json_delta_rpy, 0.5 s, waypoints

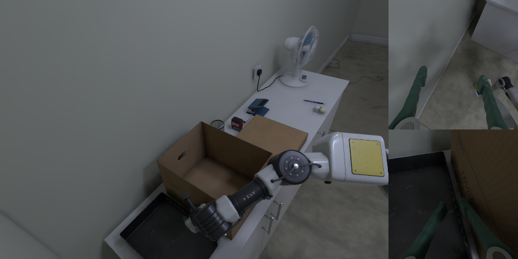R 821 -382 90, 27 -53 -80, -77 -62 15, 32. L 392 369 335, 40 -8 -91, -43 -90 -11, 124. Camera 748 120 1018, 1 -74 -67, -99 9 -11

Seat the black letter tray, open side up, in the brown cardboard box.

{"right": {"position": {"x": 7.6, "y": -11.6, "z": -19.6}, "rotation": {"roll": -0.1, "pitch": -0.1, "yaw": 0.0}, "grip": 0.20}, "left": {"position": {"x": 0.0, "y": -0.1, "z": 0.0}}}
